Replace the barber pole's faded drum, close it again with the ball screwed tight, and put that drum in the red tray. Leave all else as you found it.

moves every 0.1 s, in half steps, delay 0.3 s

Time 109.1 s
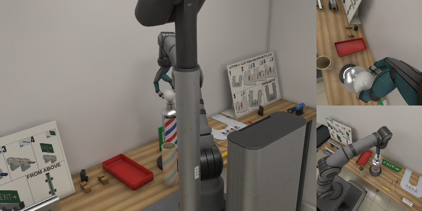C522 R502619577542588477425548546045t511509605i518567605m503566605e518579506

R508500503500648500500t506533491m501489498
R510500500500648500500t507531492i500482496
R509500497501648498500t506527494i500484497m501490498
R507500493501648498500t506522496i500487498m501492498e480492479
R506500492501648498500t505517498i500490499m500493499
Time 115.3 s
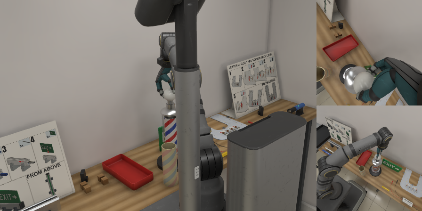C522 R501620578533587464444549567045t511508605i518565606m503565605e517579506

R508498496501646498500t506526495i500482496m500490498
R507500493501646498500t505521496i500485497m501492498
R507500490501646498500t505516498i500489498m501494499
R504500488500648500500t505511499i499491499m501495499
R502500487500648500500t505509499i499492499m500496499
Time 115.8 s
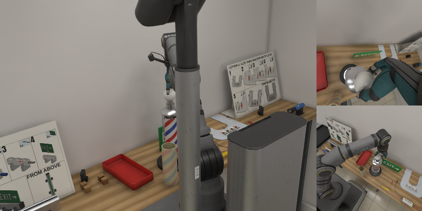C522 R501620579487587453526549583043t511510605i517565605m503565605e515576501

R496498488500646500500t504511499i499490499m500494499
R495498487498646499500t503516498i499486498m500492498
R492498487498646499500t503524495i499480495m501489497
R491498489500646500500t503527494i499478495m501488497
R488498489500638500500t502520497i500483497m501491498
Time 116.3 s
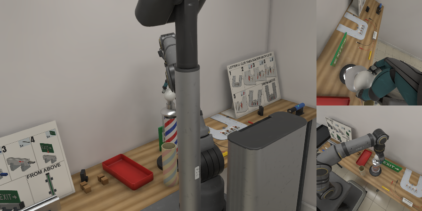C522 R503620580452588496588548504044t514510604i518567606m503566605e513575498

R490498493500600500500t500507500i500494500m500497500
R494498498499546502500t499499500i500501500m500501500
R500498503499468502500t499499500i499502500m500502500
R504498508499408502500t499498500i499502500m500502500
R506500512500370500500t499498500i500502500m500502500
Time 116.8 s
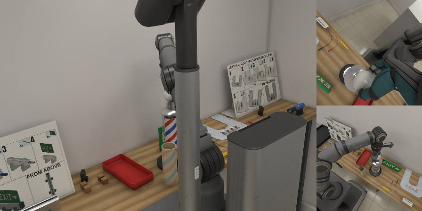C522 R505620579472588539548548427044t515511605i518567606m503566605e509576499

R507500515500358500500t499495500i500504500m500506500
R504502515501356498500t499491499i501509499m500511499
R500500514500356500500t499492500
R495500514500356500500t499495500i500504500m501505500
R494498513500356500500m501501500
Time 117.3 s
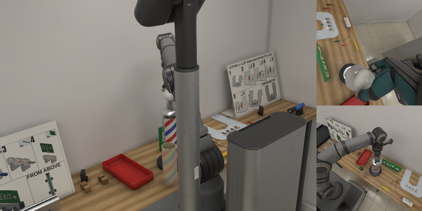C522 R503620580454588516581548466052t514507605i517572606m503571606e511576499

R492498511502354501500
R490498508502354501500i500499500m500499500
R488498506502356501500
R486500502500356500500
R487500501500356500500
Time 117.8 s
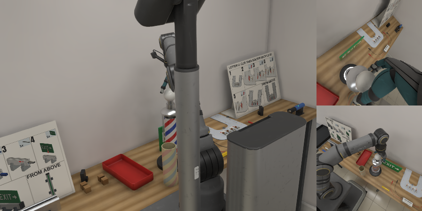C522 R501620580465588467567548557067t513500605i517579605m504579605e514576500

R487500498500356500500
R489500495500356500500
R490500493500356500500
R492498490500356500500
R494500488500356500500
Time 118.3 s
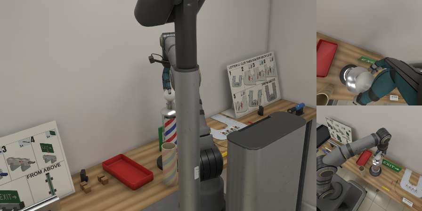C522 R500620578508588453489548587067t513500605i517578605m503579605e516577504

R498500489500356500500
R501500488500356500500
R505500489498356499500
R506500487498356499500
R507500490498356499500
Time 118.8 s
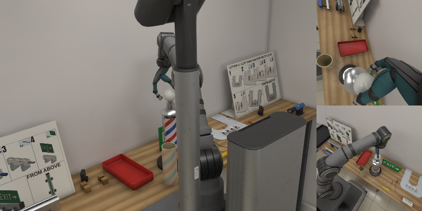C522 R502620577547588492415548521067t513500605i517578605m503579605e518579506

R510498492500356500500
R511498495500356500500
R512500496500362500500
R509500497498396499500
R506500499498438499500t500502500i500497500m500497500
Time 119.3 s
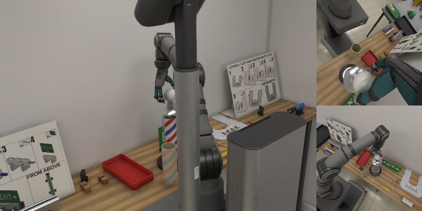C522 R504620577529588538443548433067t513500605i517578605m503579605e519578506

R503498500500472500500t500508500i500492500m500492500
R502498501500488500500t500511500i500488500m500488500
Rt500511500i500488500m500488500
Rt500511500i500489500m500488500
Rt500499500i500499500m500499500
